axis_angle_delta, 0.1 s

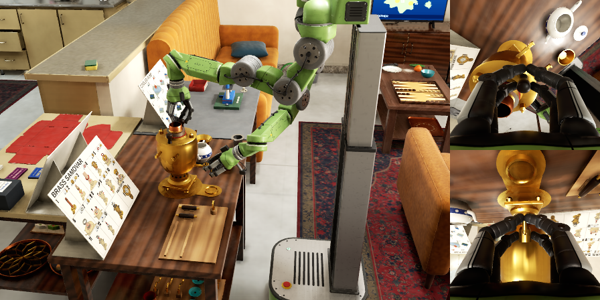R 493 141 113, 79 -12 -61, 15 99 0, 0, tips 19 -7 144, 18 6 144, -18 16 147, -18 -17 147. L 628 40 283, -3 1 -100, -79 -61 2, 0, tips 18 9 143, 18 -6 142, -18 -20 146, -18 16 146. Base. Camera 162 1730 1111, 14 -86 -49, -99 -15 -2

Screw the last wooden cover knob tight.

right position: -0.1 0.0 0.1; rotation: -0.48 -0.32 0.81 0.1; thumb: 0.0 0.2 -0.1; index: 0.0 -0.7 -0.4; middle: 0.0 -1.7 -0.6; ring: 0.0 1.8 -0.8
left position: -0.6 -0.3 0.0; rotation: -0.02 0.01 -1.00 19.0; thumb: 0.0 -0.1 0.0; index: 0.0 0.2 -0.1; middle: 0.0 1.4 -0.5; ring: 0.0 -1.5 -0.6
base: 0.0 0.0 0.0
